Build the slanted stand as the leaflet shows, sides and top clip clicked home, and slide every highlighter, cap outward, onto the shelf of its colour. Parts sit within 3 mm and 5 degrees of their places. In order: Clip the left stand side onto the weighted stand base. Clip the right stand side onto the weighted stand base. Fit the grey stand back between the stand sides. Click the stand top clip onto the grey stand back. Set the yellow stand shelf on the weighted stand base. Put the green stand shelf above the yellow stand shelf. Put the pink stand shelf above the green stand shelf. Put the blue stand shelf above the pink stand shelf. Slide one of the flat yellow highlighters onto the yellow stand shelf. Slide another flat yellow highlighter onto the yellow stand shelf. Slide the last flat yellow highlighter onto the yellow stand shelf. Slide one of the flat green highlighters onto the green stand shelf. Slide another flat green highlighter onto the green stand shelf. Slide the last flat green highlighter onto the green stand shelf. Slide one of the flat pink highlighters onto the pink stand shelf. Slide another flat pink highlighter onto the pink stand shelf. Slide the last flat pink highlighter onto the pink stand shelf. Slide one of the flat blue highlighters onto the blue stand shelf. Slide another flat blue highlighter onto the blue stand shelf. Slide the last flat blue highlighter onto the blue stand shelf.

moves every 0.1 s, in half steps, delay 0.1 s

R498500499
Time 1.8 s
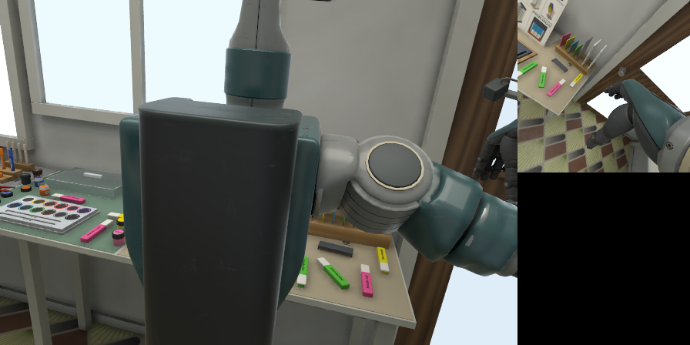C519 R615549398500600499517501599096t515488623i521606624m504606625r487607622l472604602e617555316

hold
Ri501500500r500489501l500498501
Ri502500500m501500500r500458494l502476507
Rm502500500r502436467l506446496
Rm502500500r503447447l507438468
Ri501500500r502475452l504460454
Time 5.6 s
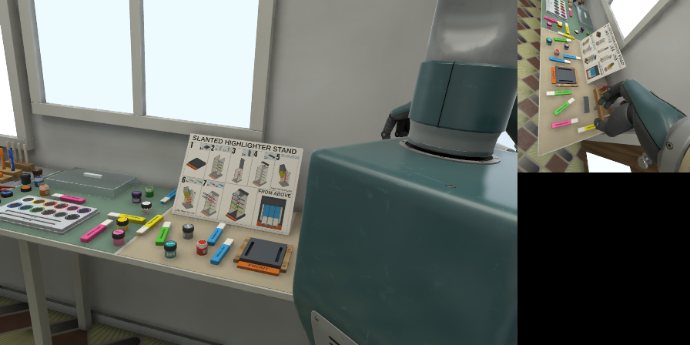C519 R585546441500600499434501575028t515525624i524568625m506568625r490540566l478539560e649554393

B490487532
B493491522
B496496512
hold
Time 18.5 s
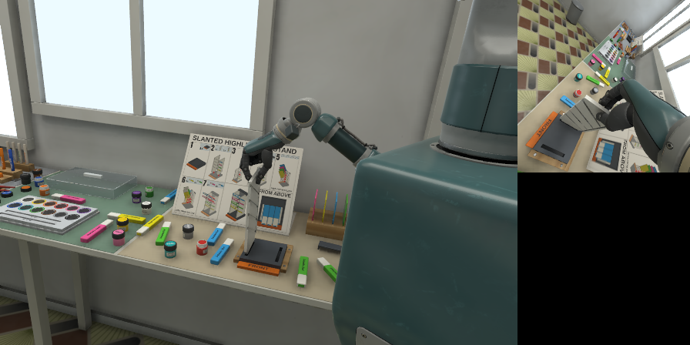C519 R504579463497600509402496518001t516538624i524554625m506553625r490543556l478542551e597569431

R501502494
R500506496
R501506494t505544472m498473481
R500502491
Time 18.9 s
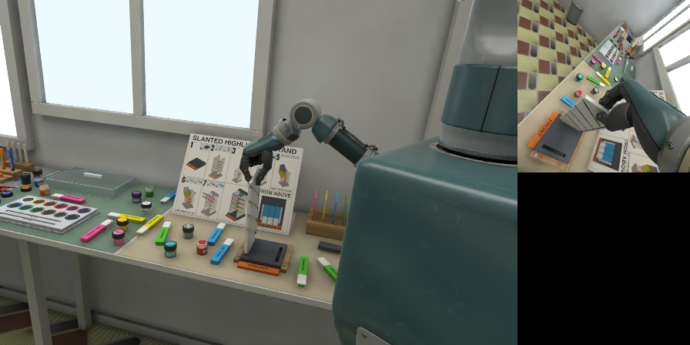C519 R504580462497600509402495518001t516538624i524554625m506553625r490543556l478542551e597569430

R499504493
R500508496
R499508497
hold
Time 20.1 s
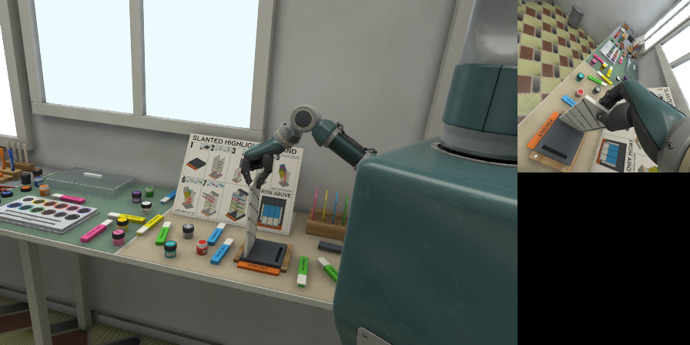C519 R504583466495600503402494518001t515538624i524554625m506553625r490543556l478542551e597571430

R501532498
Rt508546469i495476487m498476484
hold
hold
R500520496
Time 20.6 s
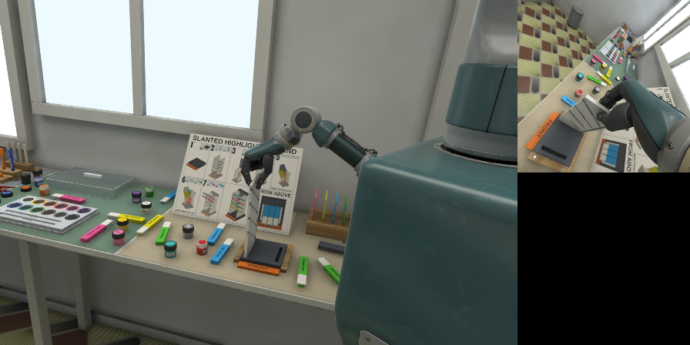C519 R505583466494600503402494518001t515538624i523555625m506554625r490543556l478542551e597571430

R500510496
R500500496
R500494496
R501492494
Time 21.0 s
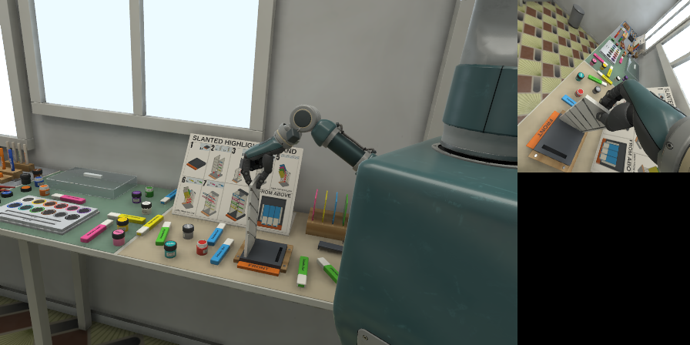C519 R504583466496600502402496518001t516538624i523555625m506554625r490543556l478542551e596570430

hold
hold
Rt504533483i497484492m499483490
R502494496t501508497i499496498m500496498
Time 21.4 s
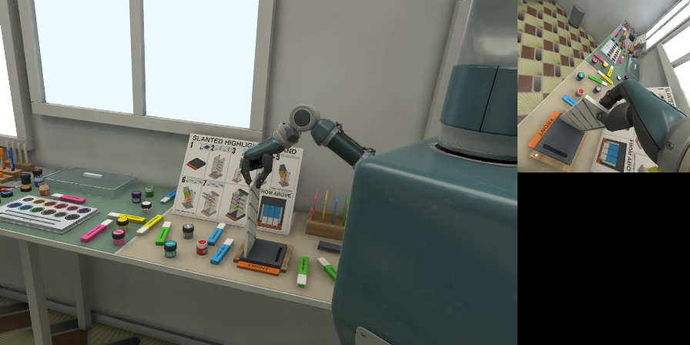C519 R505583466496600502402496518001t516538624i523555625m506554625r490543556l478542551e597570430

Rt500499500i501501500m501500500
Rt501499500i502501500m501501500
Rt500499500i501502500m500502500
Rt500499499i500502499m500502499
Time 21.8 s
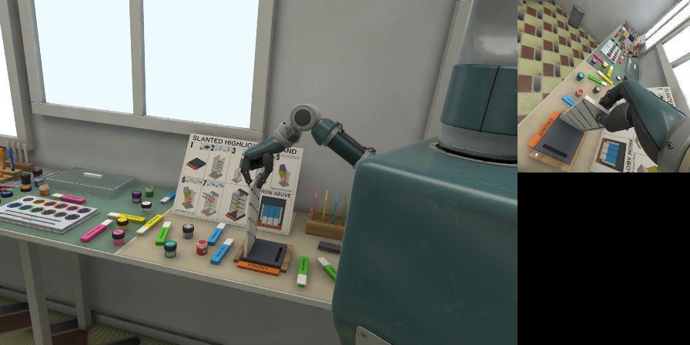C519 R505582466496600502402496518006t515535624i523557625m507556626r490543556l478542551e597570430

Rt500494500i500506500m500507499r500499502l500499501
Rt500493500i500509500m500509499r500498504l501497503
Ri500507501m500507500r500499503l500499504
R499500497t500498500i500502500m500503500r500499506l501498504
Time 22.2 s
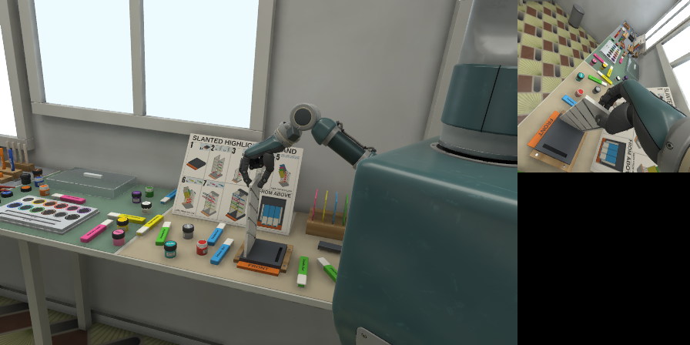C519 R505582466496600502402496518019t515530624i523564625m506564625r490541559l478540553e597570430

R499492497t500505500i501495500m500496500r500499507l501499506
R500464496l501499505
R511442500t500496500i500503500m500503500r500500502l501500502
R541440512499500502500i500506500m500506500r500500501l500500501
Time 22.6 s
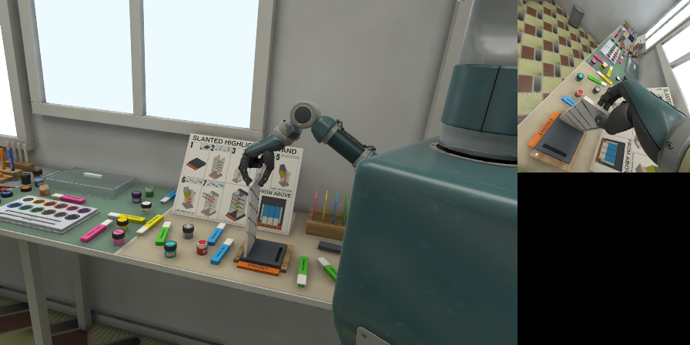C519 R505579466496600502402496518015t515532624i524562625m506562625r490540565l479539558e596569431

R575456523
R602478532499500502500
R613496537501500503500
R615502536499500502500
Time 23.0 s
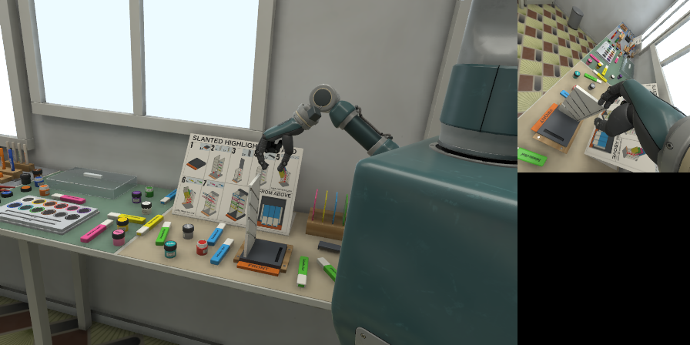C519 R522570472495600502402495518027t515526624i524568625m506568625r490540566l478539559e610562429

R613502535499500502500
R613500537
R613500537
R613496535e538488478
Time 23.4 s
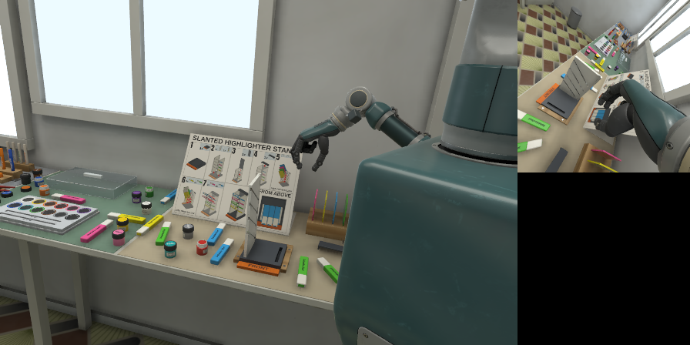C519 R544571480493600501402493518027t515526624i524568625m506568625r490540566l478539559e623557424

R614494534499502497500
R614492534
R613490535500502496500
R614488534
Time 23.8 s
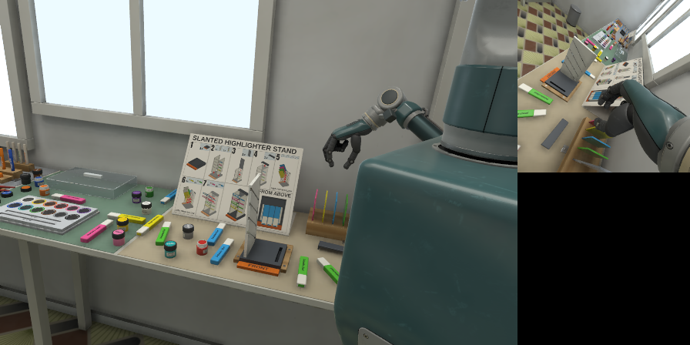C519 R572570490494600501402494519027t515526624i524568625m506568625r490540566l478539559e630554420

R617486533500502496500
R616486534500502496500
R604486531501502494500
R577492519500504496500
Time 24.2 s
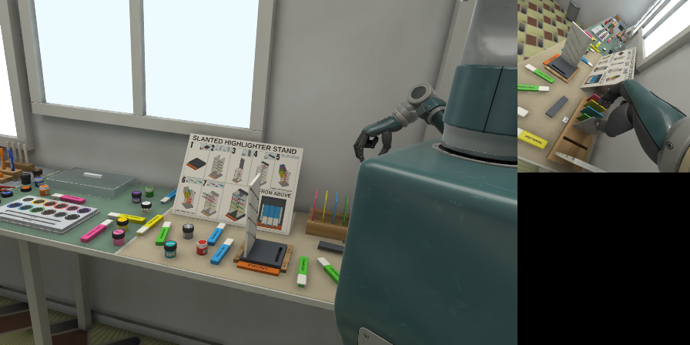C519 R597567498496600501402496521027t515526624i524568625m506568625r490540566l478539559e632545421

R552498510500504496500
R543504506
R544502504
R540510505499502497500
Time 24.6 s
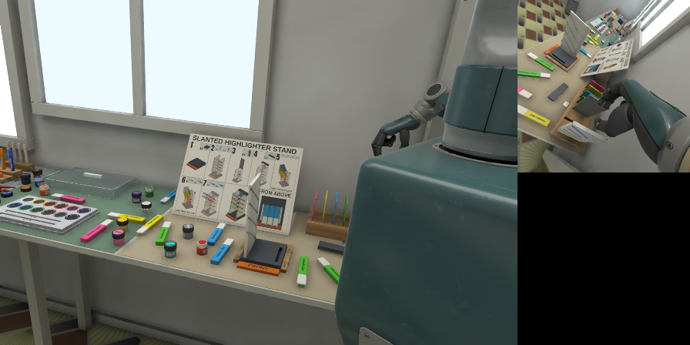C519 R609567502499600500402499522027t515526624i524568625m506568625r490540566l478539559e631539422

R531522505
R522528501
R509518495501500498500
R501504492
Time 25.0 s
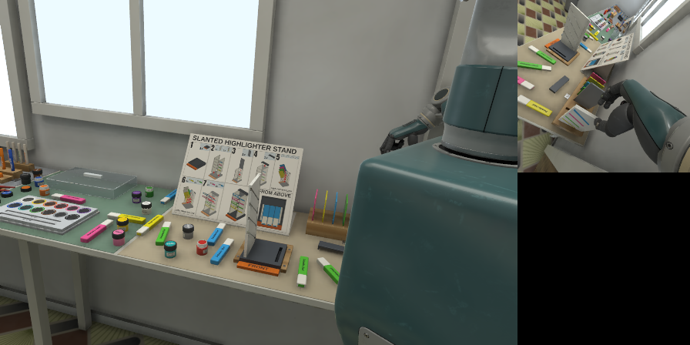C519 R615571505499600500403500523027t515526624i524568625m506568625r490540566l478539559e628541424

hold
hold
hold
R500514491
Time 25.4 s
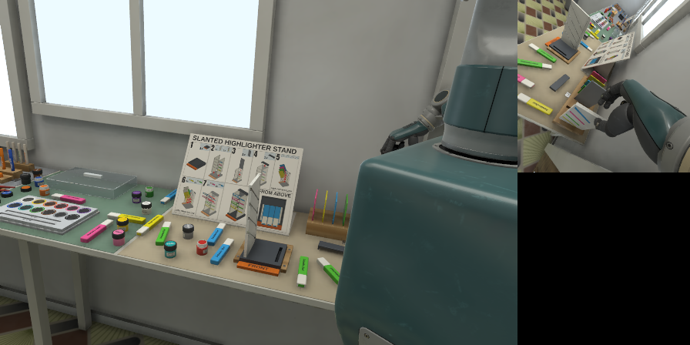C519 R615571505500600500403500523027t515526624i524568625m506568625r490540566l478539559e628541424

R500530489
R500536489
R497534492
R497530492e507500494
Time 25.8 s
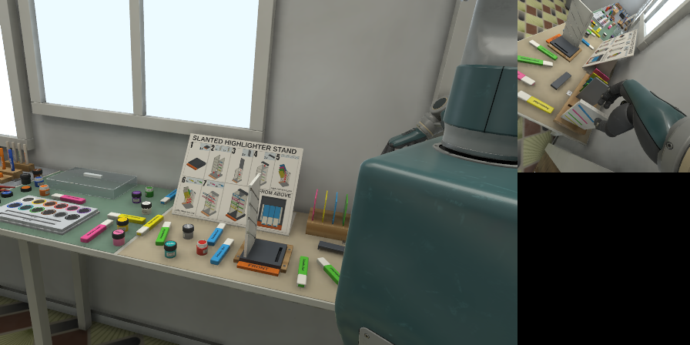C519 R615579504500600500403500523027t515526624i524568625m506568625r490540566l478539559e630542422

R497526492e504502495
R500514491
hold
hold
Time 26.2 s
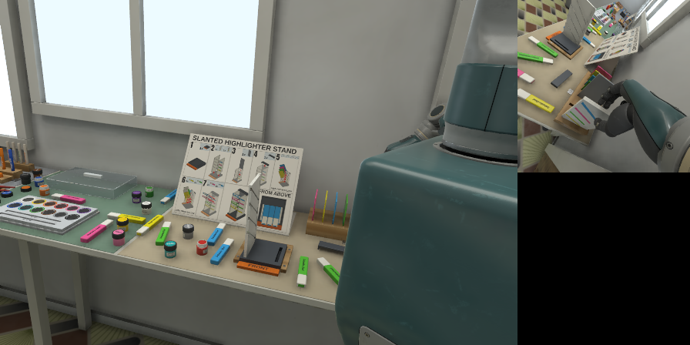C519 R615582504500600500403500523027t515526624i524568625m506568625r490540566l478539559e631542421

R500498491t500501500i500497500m500498500
Rt500504500i500495500m500495500
Ri500495500
Ri500494500m500495500
Rt500503500i500494500m500495500
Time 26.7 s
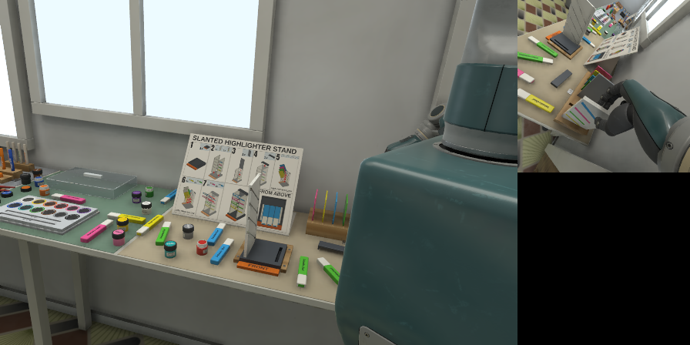C519 R615582504500600500403500523021t515529624i524564626m506564625r490540566l478539559e631542421

Ri500494500m500495500
Rt500503501i500494500m500495500
Rt500503501i500494500m500495500
Rt500504500i500494500m500495500
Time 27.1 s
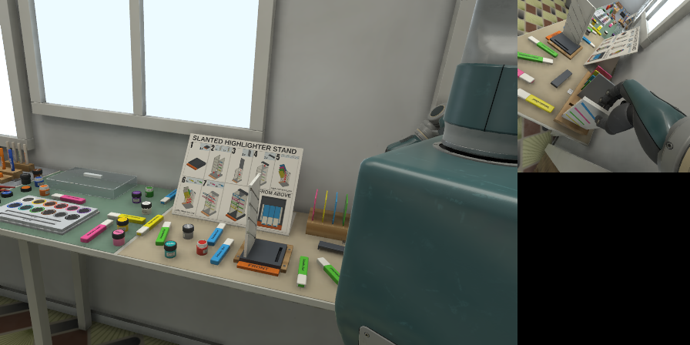C519 R615582504500600500403500523010t515532624i524556626m506558625r490540566l478539559e631542421

Rt500506500i500495500m500495500
Rt500502499i499498499m500495500
Rt501511496i498493497m500496498r500500499
Rt503530486i495484492m499488492r500500497l501501498
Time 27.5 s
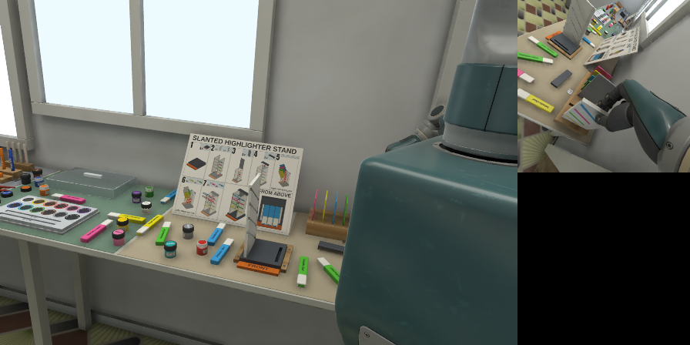C519 R615582504500600500403500523005t515533625i525553627m506554626r490540566l478539559e631542421

Rt507547473i494478488m498482487
Rt508550468i494477486m498481487r500500497l501501497
Rt508550468i495475485m497481487r500500497
Rt508549469i493474485m498480487l501500498
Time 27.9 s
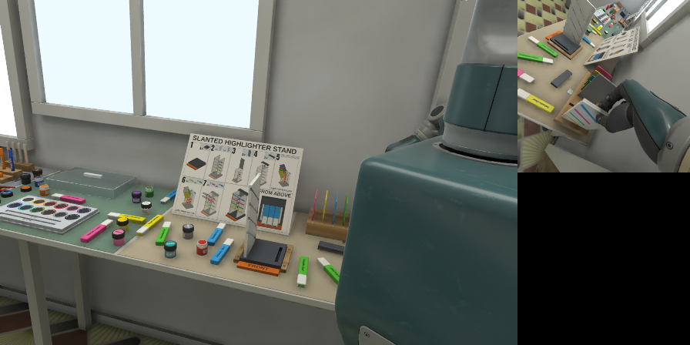C519 R615583504500600500403500523001t515535624i523551626m506552624r490540563l479540557e631542421

Rr500500497l500500498
Rl500500498
hold
Rt508548469m498479486r500501497l500501498
R500482489
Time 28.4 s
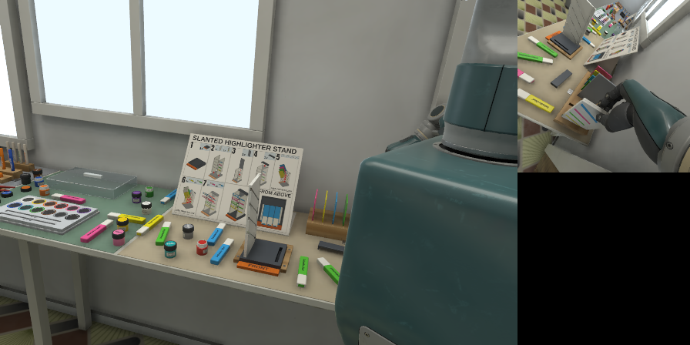C519 R615582504500600500403500523001t515536624i524552626m506552624r490540560l479540554e631542421

R500452489
R495426482498500499500r500501498l500501498
R484414467494498499500
R464418449486498496500e515474491
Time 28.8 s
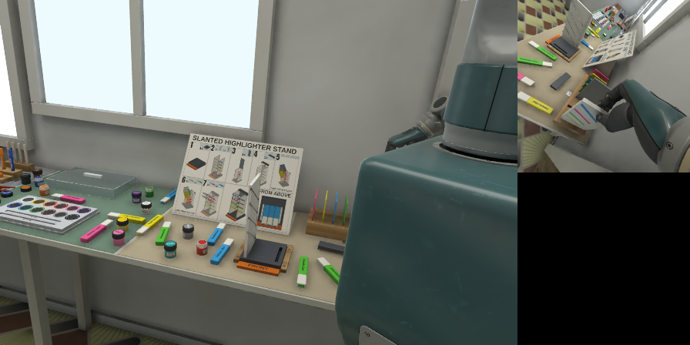C519 R615571503500600499403500523001t515536624i524552626m506552624r490541557l478541552e631539422

R434434431480498495500r500501499e531448474
R409454420477496496500
R394474420477496498500
R385490429480498500500
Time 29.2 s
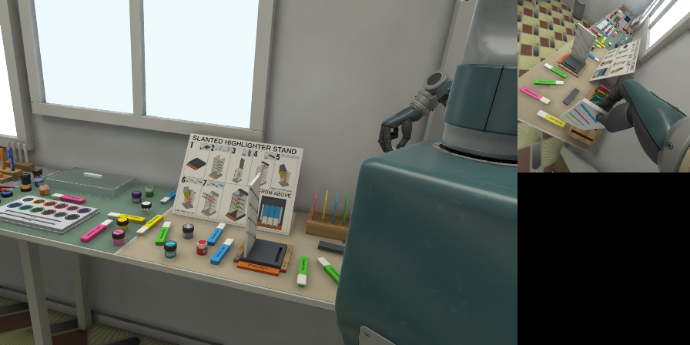C519 R600559489504599485402507520001t515536624i524552626m506552624r490542556l478542551e637527416

R379500442487498501500
R377506447
R373512450
R375516451501500503500
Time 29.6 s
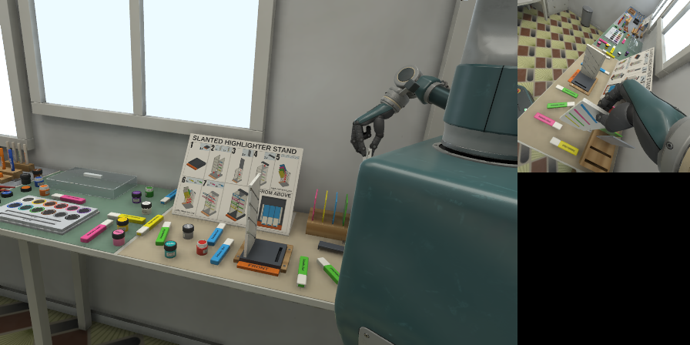C519 R574559477505597477402509518001t515536624i524552626m506552624r490542556l478542551e635531418

R374520454507502503500
R375524455514502502500e462566527
R378526454518502504500e458562525
R385530453524504504500
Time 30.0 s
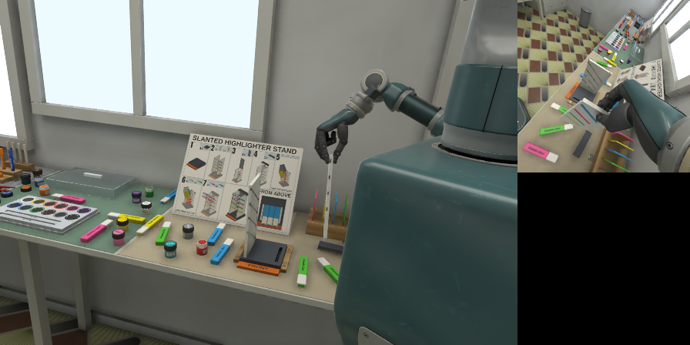C519 R547564467504599484402507519001t515536624i524552626m506552624r490542556l478542551e627545424

R395536451529506504500
R417540456527504503500
R449542468518502504500
R477534483512502503500
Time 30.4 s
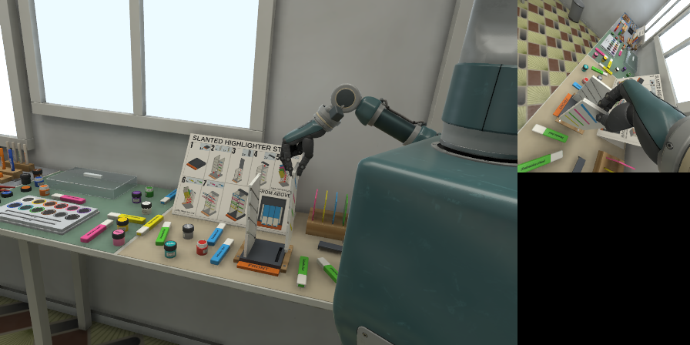C519 R528571459501600501403501523001t515536624i524552626m506552624r490542556l478542551e622551426

R494518493
R500504496
hold
hold
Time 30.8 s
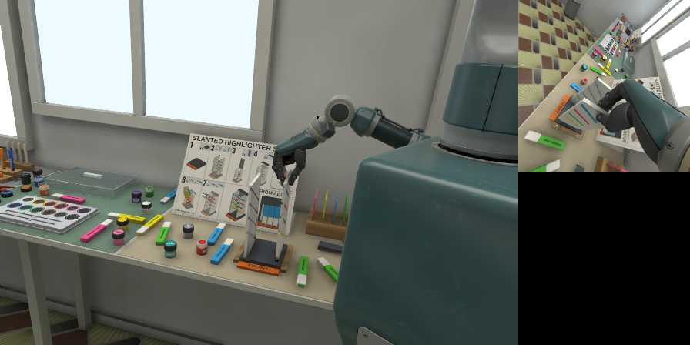C519 R525576458500600506403498524001t515536624i524552626m506552624r490542556l478542551e623551426

R499498497
hold
hold
R499500497503500499500
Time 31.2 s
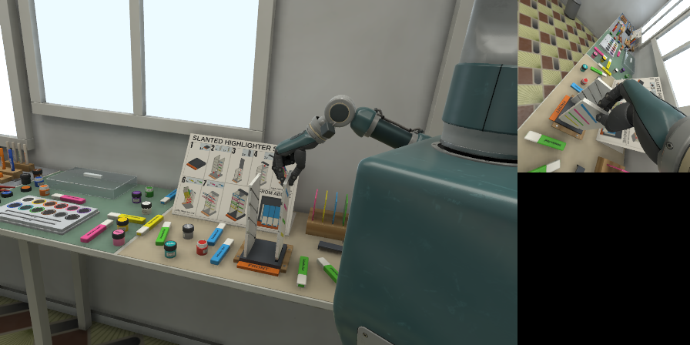C519 R525576458500600506403498524001t515536624i524552626m506552624r490542556l478542551e623552426

R499502497
R499502497503500499500
R499502497504500500500
R500502496
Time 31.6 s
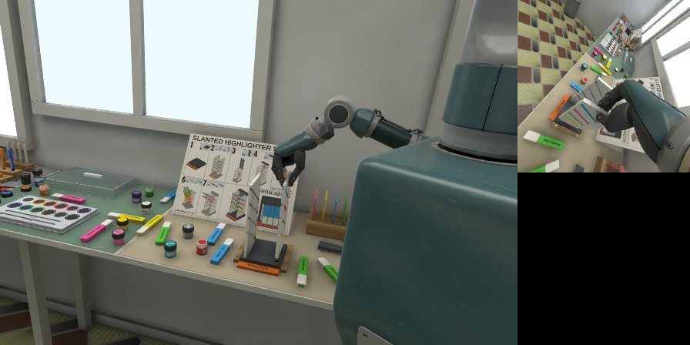C519 R525577458500600508403498523001t515536624i524552626m506552624r490542556l478542551e623552425

R500500496
Ri492473484m498479487r499501500
hold
hold
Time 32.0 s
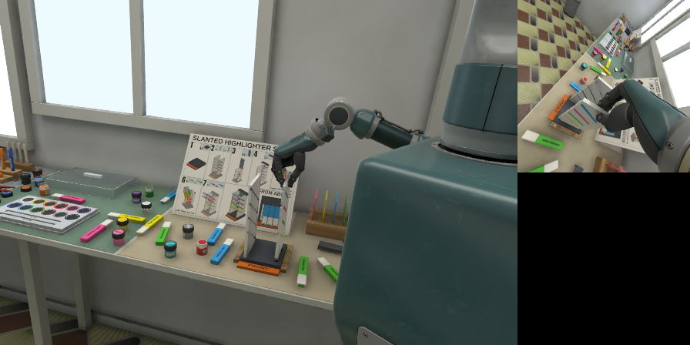C519 R525577458500600509403498523001t515536624i524552626m506552625r490543556l478542551e623552425

R499500497
R501502498
R501504498
R500506496
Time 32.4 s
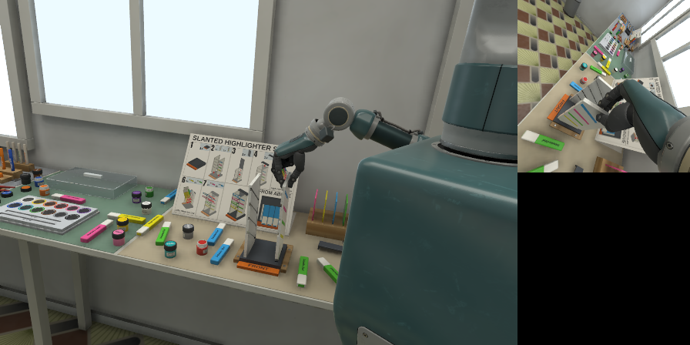C519 R525578458500600509403498523001t515536624i524552626m506552625r489543556l478542551e624552425

R499504493
R498502490
R499504493
R500508496
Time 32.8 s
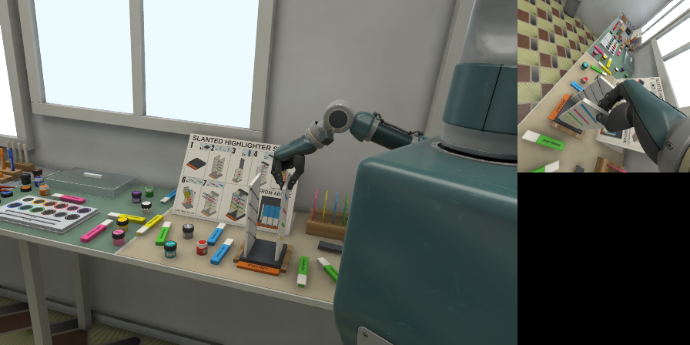C519 R525579457500600509403498523001t515536624i524552626m506552625r489543556l478542551e624552425

R499506497
hold
hold
hold
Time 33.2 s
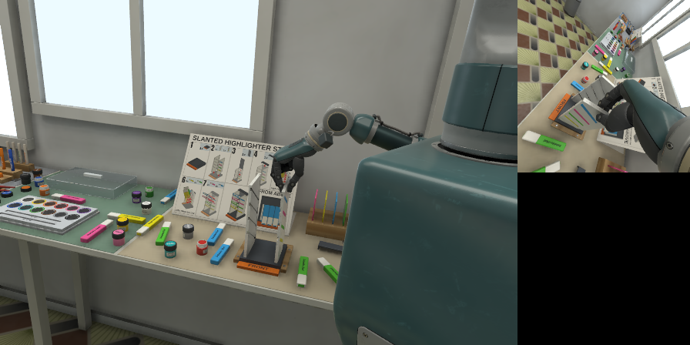C519 R524581457500600509403498523001t515536624i524552626m506552625r489543556l478542551e624552425

R504502506496502500500
R506508516490502502500
R505512518
R502516510495500502500
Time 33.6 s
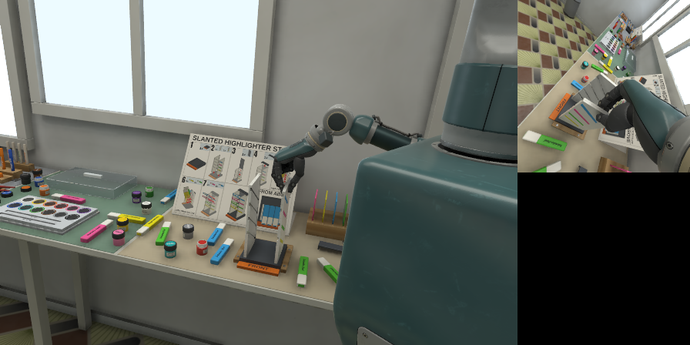C519 R525582460499600505403498525001t515536624i524552626m506552625r489543556l478542551e624552425

R501522503
R500530500
R501530498
R502530496i492474485m498478485
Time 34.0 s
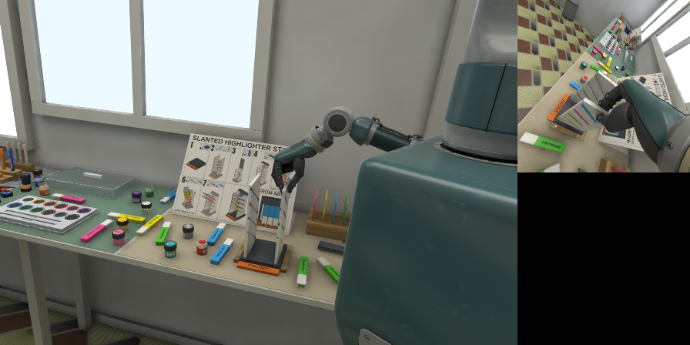C519 R525582461497600504403496525001t515536624i524552626m506552624r489543556l478542551e624553425

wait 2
R500520496
R500510496
R500500496
R501494494
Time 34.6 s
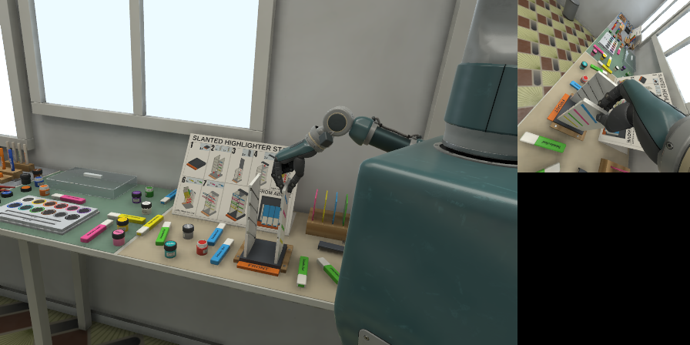C519 R525582461498600503403497525001t515536624i524551626m506552624r489543556l478542551e623553425

R501492494
hold
hold
Rt503527489i496486494m499488494
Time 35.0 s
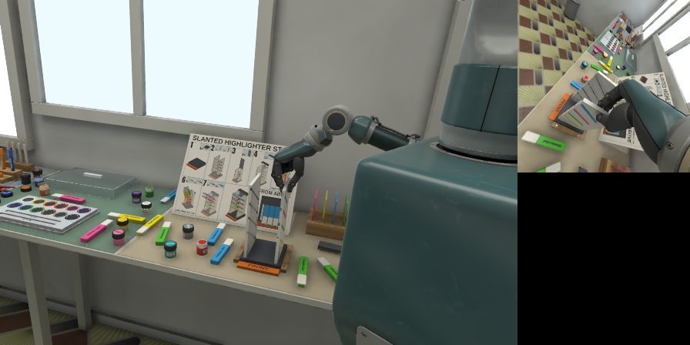C519 R525582461499600503403498525001t515536624i524551626m506552624r489543556l478542551e623553425

Rt499500500i500499500m500499500
Rt500499500i500501500m500501500
Rt500499499i499502499m499501499
Rt500499499i499502499m500502499
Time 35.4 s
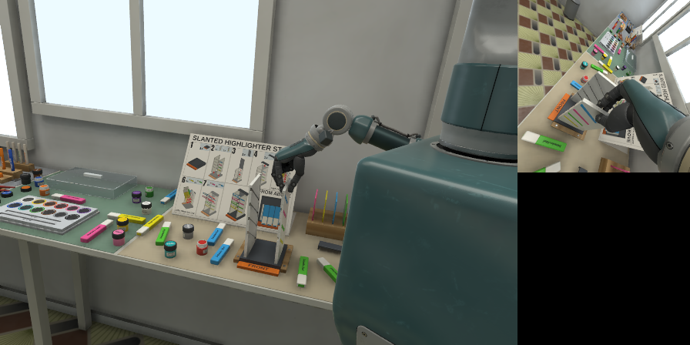C519 R525582461499600503403498525006t515533625i525553626m506554625r489543556l478542551e624553425

Rt500498499i499502499m500502499
R501500498t500493500i500511500m500509500r500498503l500499503
Rt500495501i499510500m500509501r501497504
Rt500498501r500498507l501498506
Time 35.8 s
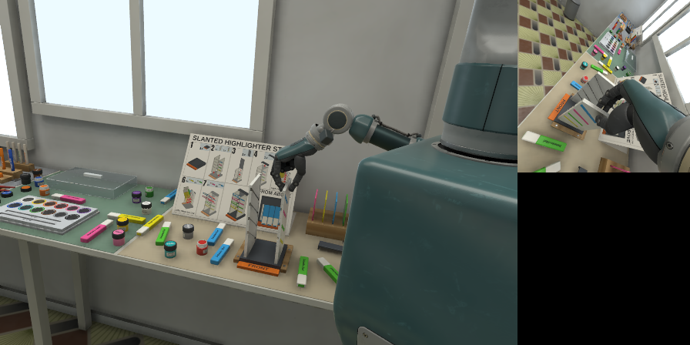C519 R525581461499600503403498524015t515529624i524560625m506559624r490542557l478541552e623553425

Rr500499505l501500504
R500484496t500499500i500502500m500503500l500500503
R500454496t500499500r500500502l500500502
R517440510r500500502
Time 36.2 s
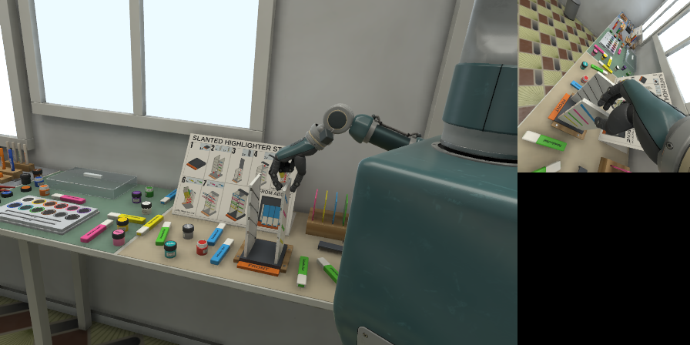C519 R525579460499600503403498525023t515528624i524565625m506565625r490540563l478540557e623552426

R551450534498498499500r500500502
R579470553r500500502l501500501
R595490567496498500500
R602500572
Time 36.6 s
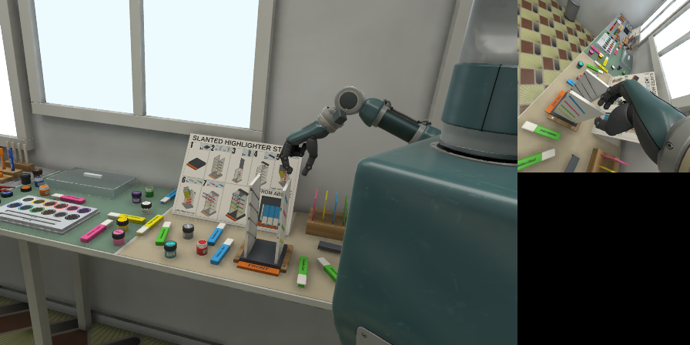C519 R537570469499600502403499524024t515527625i524566625m506566625r490540566l478540558e630543423

R601504574498498499500l500499501
R602500572
R602500572
R604496571
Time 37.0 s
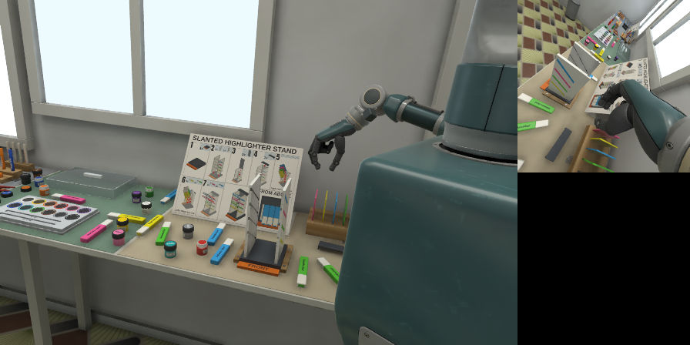C519 R560571486499600500403499523024t515527625i524566625m506566625r490540566l478539560e634534420

R607496570
R604500566
R597506559501502498500
R576514545
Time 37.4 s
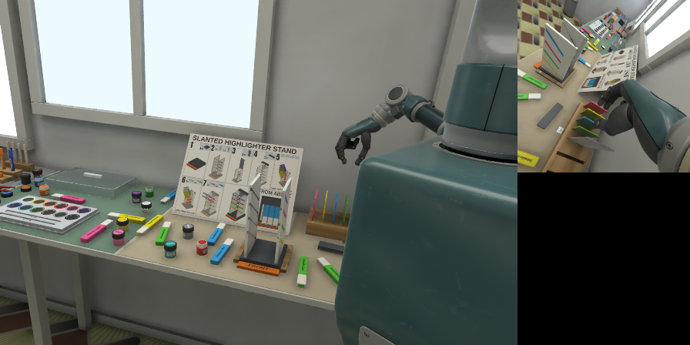C519 R582571502499600500403499523024t515527625i524566625m506566625r490540566l478539560e627544425

R551524527
R527524512
R510512502
hold
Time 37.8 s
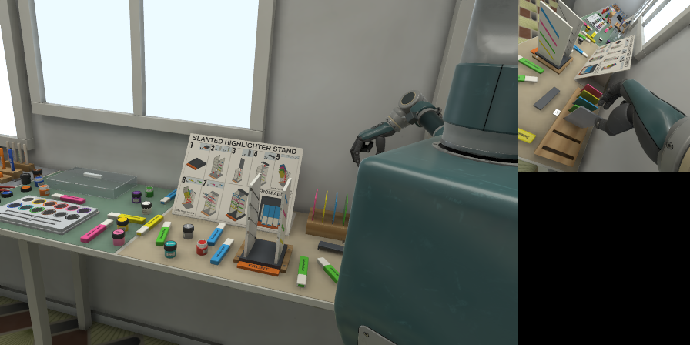C519 R593575509499600500403499524024t515527625i524566625m506566625r490540566l478539560e622546427

hold
hold
hold
hold
R500498491
